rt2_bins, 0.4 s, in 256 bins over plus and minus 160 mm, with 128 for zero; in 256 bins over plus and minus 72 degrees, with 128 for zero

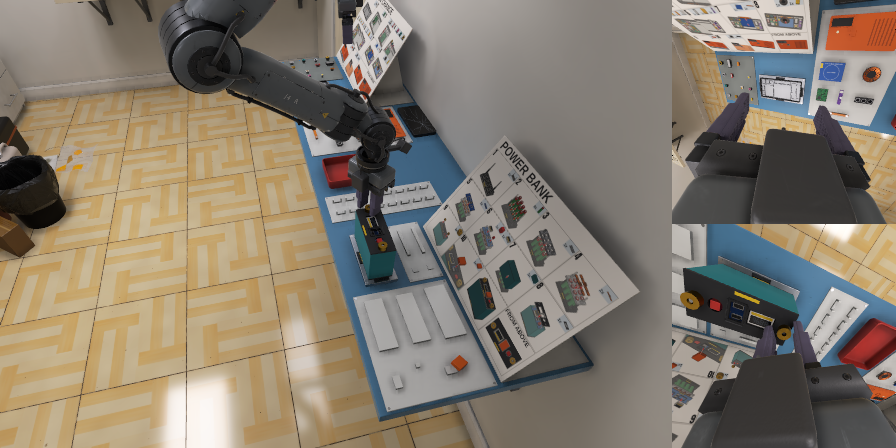R 79 -212 946, 0 0 -100, -29 96 0, 28. L 325 330 1114, 20 30 -93, -41 -84 -35, 94. Base. Camera -316 -783 1622, 32 60 -73, 88 -48 0

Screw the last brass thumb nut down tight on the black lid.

0 128 128 128 128 128 198 180 128 128 128 128 128 128 0 128 128 128
